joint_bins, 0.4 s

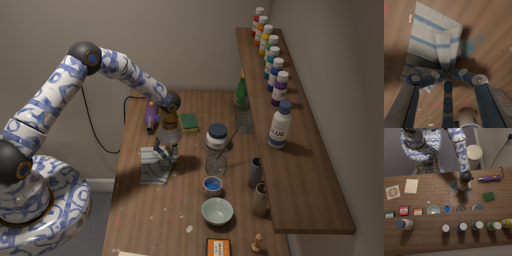R joints -61 58 -30 88 36 45 16, 455 341 809, 0 -1 -100, 100 -1 0, 16, tips 0 -16 146, 14 8 146, -14 8 147. Torso joints 558. Camera 485 -708 1865, 3 75 -66, 100 -1 4

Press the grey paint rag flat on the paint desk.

92 104 116 176 133 91 134 29 128 128 128 128 128 128 128 128 128 128
